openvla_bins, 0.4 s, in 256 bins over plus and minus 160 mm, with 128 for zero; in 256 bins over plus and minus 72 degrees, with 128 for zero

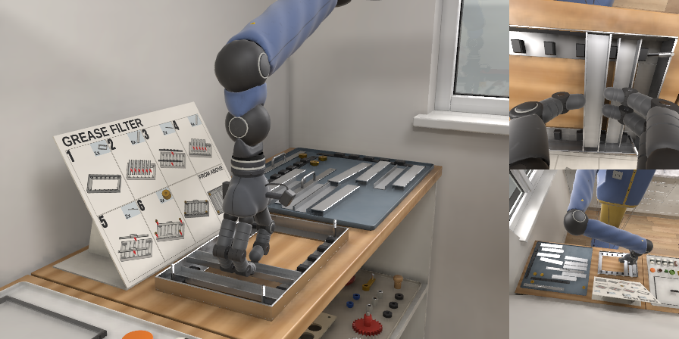R -10 175 1045, 0 96 28, -47 25 -85, 26, tips 0 -25 159, 15 24 160, -15 24 160. Base. Camera 488, -1 -96 -28

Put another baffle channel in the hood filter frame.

128 135 130 128 128 128 18 128 128 128 128 128 128 128 128 128 128 128 128
